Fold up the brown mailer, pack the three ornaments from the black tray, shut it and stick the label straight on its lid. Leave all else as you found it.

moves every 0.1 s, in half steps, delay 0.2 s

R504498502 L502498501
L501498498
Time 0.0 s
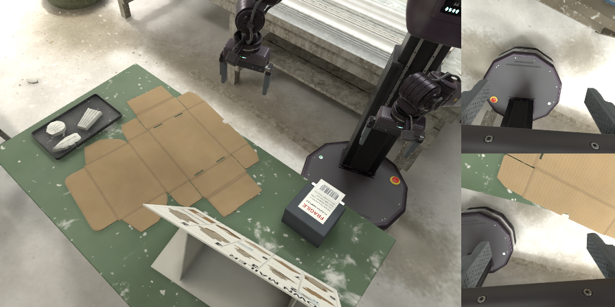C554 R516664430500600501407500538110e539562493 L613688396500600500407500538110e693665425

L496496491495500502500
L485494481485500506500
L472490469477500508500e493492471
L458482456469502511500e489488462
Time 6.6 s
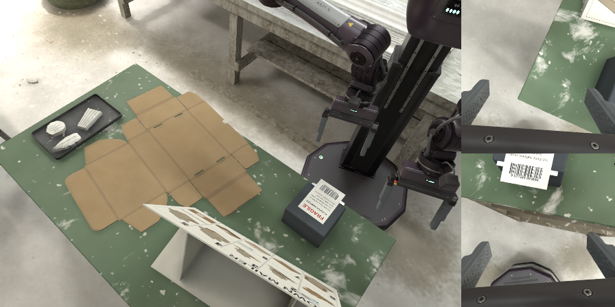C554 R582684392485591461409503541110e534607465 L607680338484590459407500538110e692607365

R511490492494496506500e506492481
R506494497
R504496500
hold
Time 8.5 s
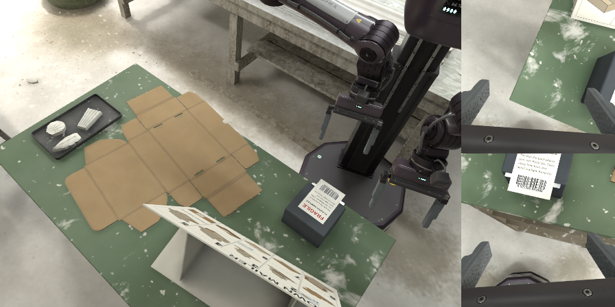C554 R580680392480588456409499540110e532605461 L600679340482590460409499540110e687607365

B512454454
L501496503500500500500 B513449450
L504496502 B514445446
B514443444
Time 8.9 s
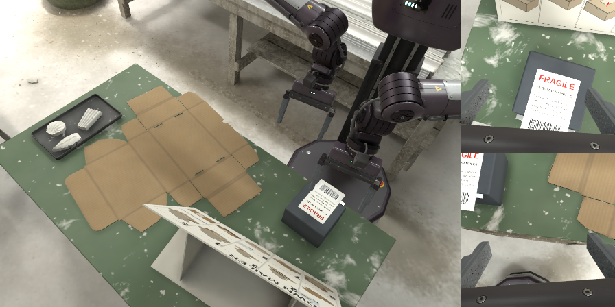C554 R549681407475588459415500552110e514605479 L563680352477590463414500552110e656607365

B514442444
L503498504 B514444445
B513447448
B512451452
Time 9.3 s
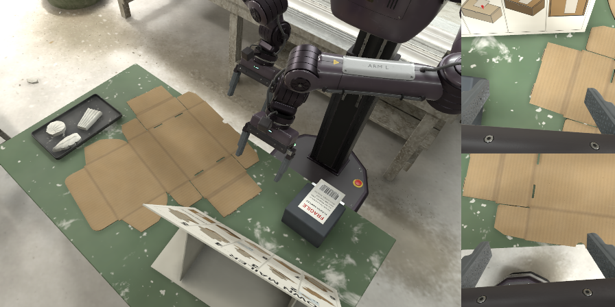C554 R513681433469588464425500566110e491605510 L517680377471590467425500566110e612607373

B511457457
B510464464
B508472472
B506481481
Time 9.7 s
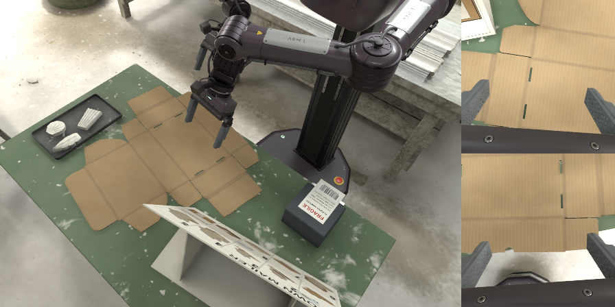C554 R488681459464588469435500576110e476605539 L484679403467590471435500576110e575607386

B503490490
hold
hold
hold
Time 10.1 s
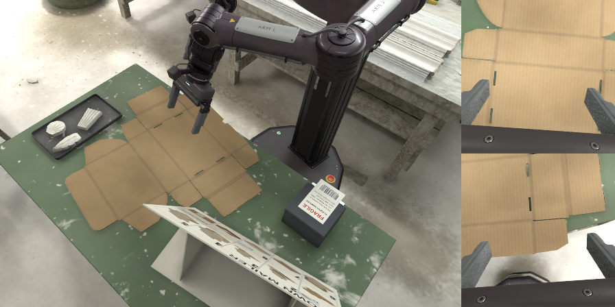C554 R479681468462588470439500579110e471605552 L473680413466590473439500579110e561607392

hold
hold
hold
hold
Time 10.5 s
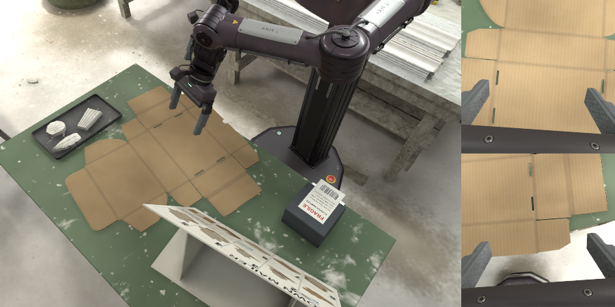C554 R480680467462588471439500579110e471605552 L474679412465590473439500579110e560607393

hold
hold
R503502499 L503504499
R502516501e500518500 L502516501e496518503
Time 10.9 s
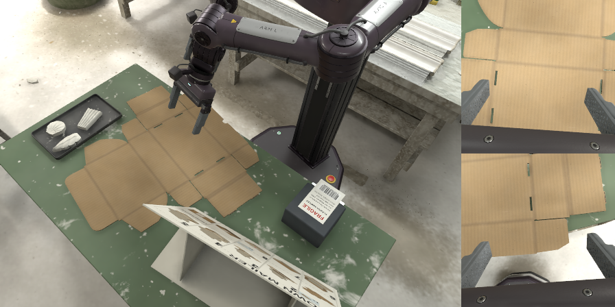C554 R480681468462588471439500579110e471605552 L473679412465590473439500579110e560607393

R502534501e500536500 L504532502e496536503
R503542499e500544500 L502540501e499544502
R503538499e500540500 L503540499e499540502
R503530499e499536497 L504532500e497536501
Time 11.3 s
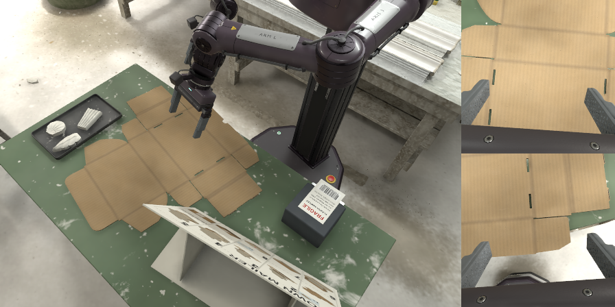C554 R480686468462588471439500579110e471609552 L473685412465590473439500579110e560611393

R503516499 L503514499e497520501
L503502499e500508500
hold
hold
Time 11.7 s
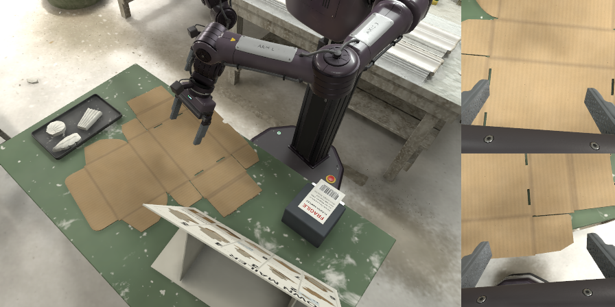C554 R480692468462588471439500579110e471616552 L473691412465590473439500579110e560618393

hold
R519524506504500497460 L504530500506500494500
R538552514506500494460 L506562501508500489500
R546566516507500492460 L506576501509500487500
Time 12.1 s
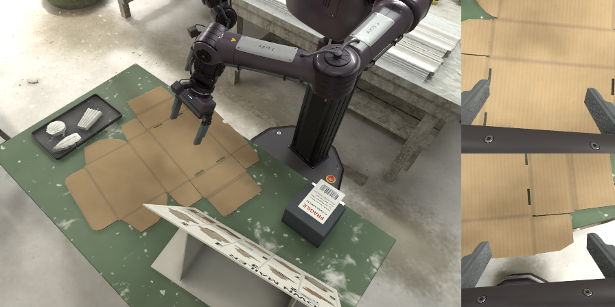C554 R480693468462588471439500579110e471616552 L473691412466590474439500579110e560618393

R546564516507500492460 L506570501511500488500
R531538510505500496460 L506542501508500493500
R513510505501500498460 L504512500
R504500500500500500460
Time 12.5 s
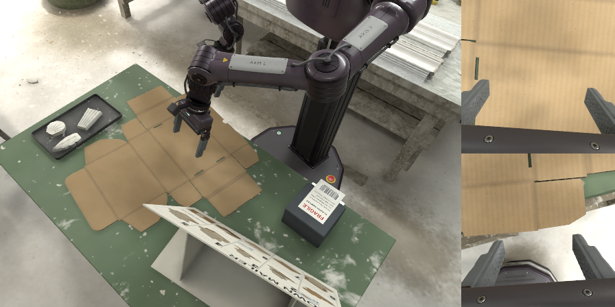C554 R489706472468591476439499579070e472623550 L474707412475595481439500579110e558624397

R502498501500500500460
R502498501500500500466
L503498499
hold
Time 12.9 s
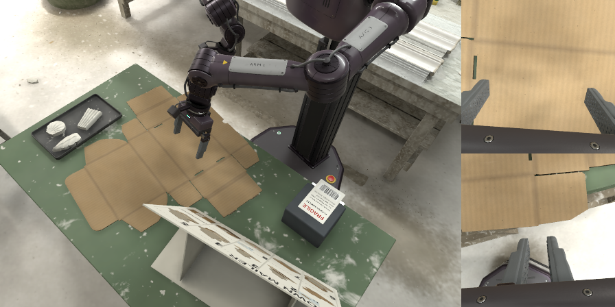C554 R490707472468591476439500579019e472624550 L474708413475595481439499579110e558625397

hold
L506518501
R504500497 L505538503
R501516494 L505536503
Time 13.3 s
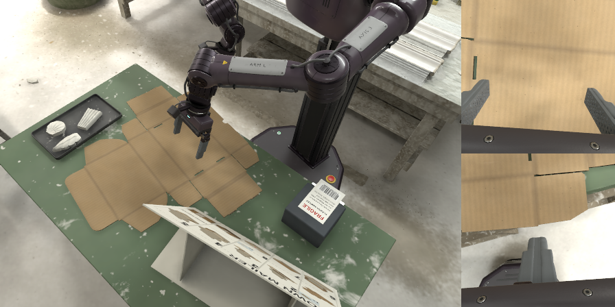C554 R490707472468591476439500579000e472624550 L474708412475595481439499579110e558625397

R499534493 L504522500
R500546491e502512492 L503514499500500500500e493500508
R499548490 L503514499
R497542489 L503520499
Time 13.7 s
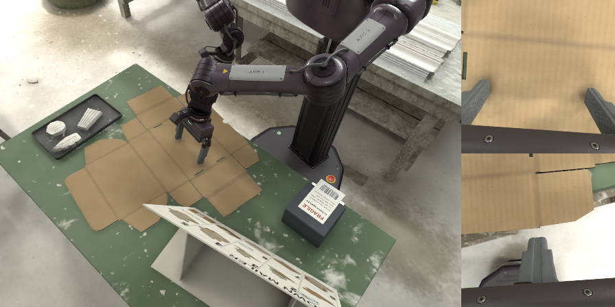C554 R490711471468592476439500579000e473625549 L475715413475595481439499579110e559629399

R497534494 L503526499
R497518496 L503530499
R496506495 L503532499
R490500490
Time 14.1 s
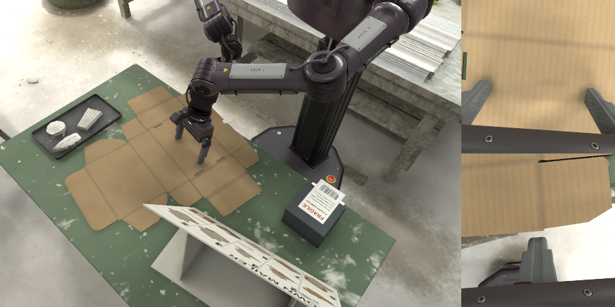C554 R489721469468591476439499579000e473628548 L475715413475595481439500579110e558628399

R483496486
R486488488
R494480494
R494466494497498496500
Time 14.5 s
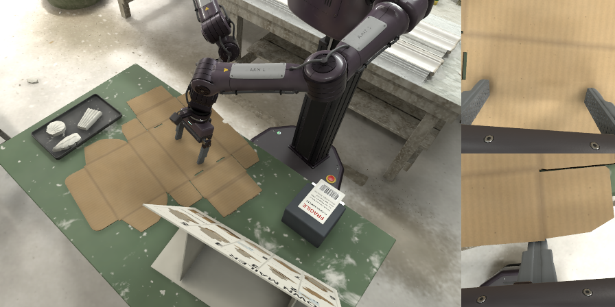C554 R487721467468591476439500579000e473628547 L475715413475595481439500579110e558628400

R490456490495498493500
R479450484496496491500
R471446477495496488500e493464512
R464448469494496485500
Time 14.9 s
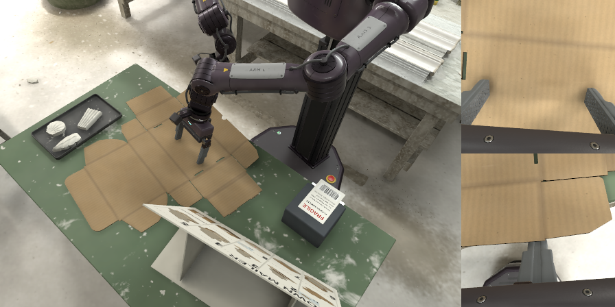C554 R486714467472592474438503578000e473626549 L474715413475595481438500579110e558628400

R457458463496496486500
R451472460493496487500
R449484456492496489500
R446502457495498493500
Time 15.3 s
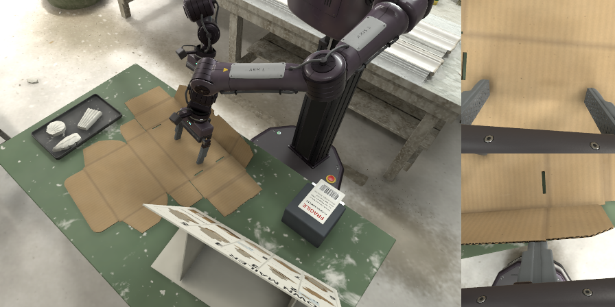C554 R478704461483594470436512575000e472619551 L474715413475595480438500578110e557628400

R444516456
R451530460
R458540468
R470544479e500512475
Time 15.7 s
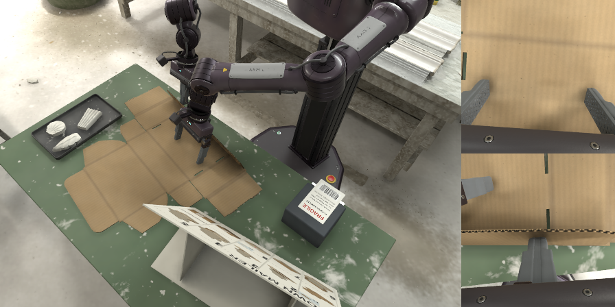C554 R467705452489594467435518574000e471620547 L474715413475595480438500578110e557628400

R476546485
R482546488 L506534501
R488538493
R501510503
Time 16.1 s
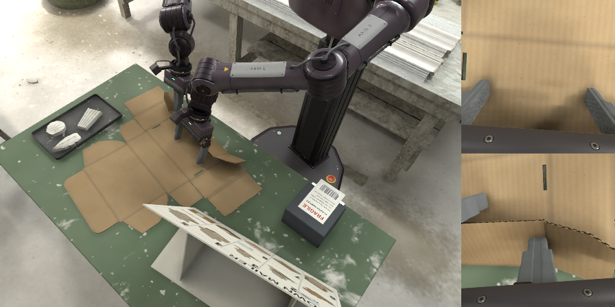C554 R463710449488593466435519574000e471622543 L474715413474594479438500578110e557628400

R515480515
R537464529
R555460541
R563468552502500501500e505482546
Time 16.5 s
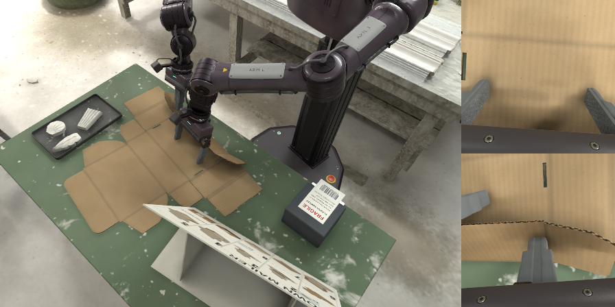C554 R465707451488593467435518574000e471621544 L474715413475595480438500578110e557628400

R561476556504502502500e506482540
R538488534
R513496509
hold
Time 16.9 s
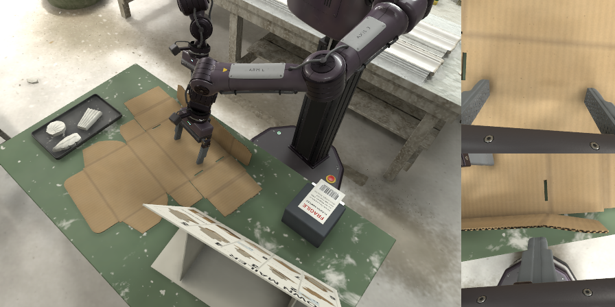C554 R478700462486594468436516575000e472618554 L474715413475595480438500578110e557628400

hold
hold
hold
R496502498
hold
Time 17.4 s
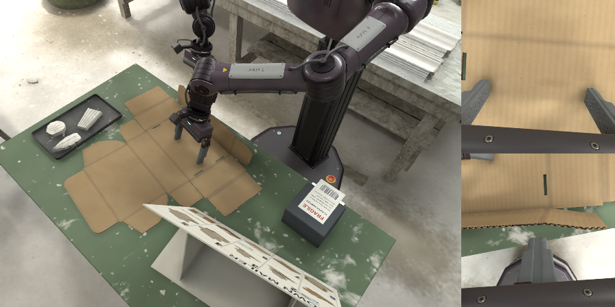C554 R479700462486594468436516575000e472617555 L474715413475595480438500578110e557628400

hold
hold
R487478495504498502514 L506500497501502498495
R474456488509498505521 L507466492501500498478
R462452473510500508500 L508424489
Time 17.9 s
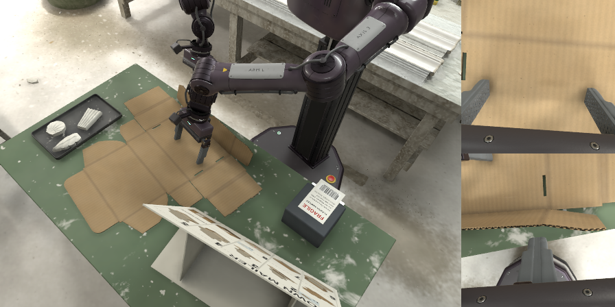C554 R478700462486594468436516575000e472617555 L474715413475595480438500578110e557628400

R457462458510502508536 L518398492502498501460e508454473
R452480446509502505500 L545406493502498501460e524456461
R451496435507502504537 L571426495501500503460e546452445
R459506425506502506500 L591460500503502504460e563456439
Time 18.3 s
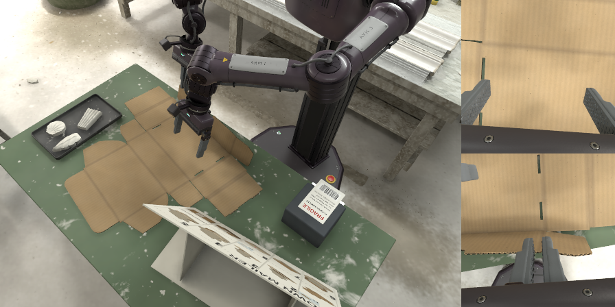C554 R469692456483595474435509576016e470614546 L475702411476595481437500578101e559622395

R472510418503502506525 L606488506504502505460e575472443
R484516416503502506500 L612500508506502506460
R494520419503502506497 L613500509506504506460
R508540443 L613502509506504506460
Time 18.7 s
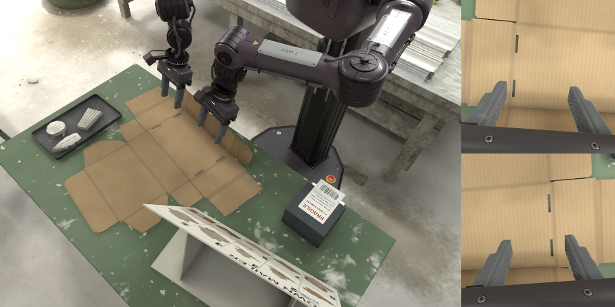C554 R460693440480596479436503577067e469614528 L494692411472594483438496578070e573614382

R517558473501500503492 L602510513506502506460
R515564492e511526479 L571540525507502499500
R510560499e510524485 L536568534507502495500
R503550499e508522489 L511562522506500494500
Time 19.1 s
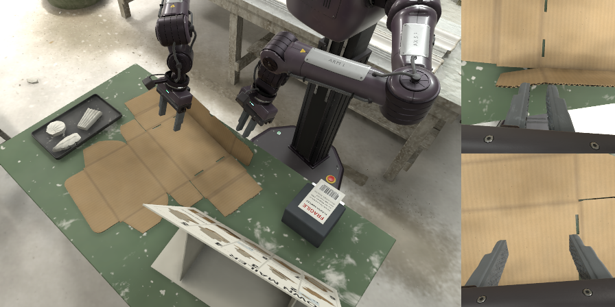C554 R460701427477596482437500577070e473618513 L518692412467594487440489579012e595616373

R501540503 L501542507
R503528504 L502530501501500498500
R504518502 L504526500e500504500
R504516502 L504524500
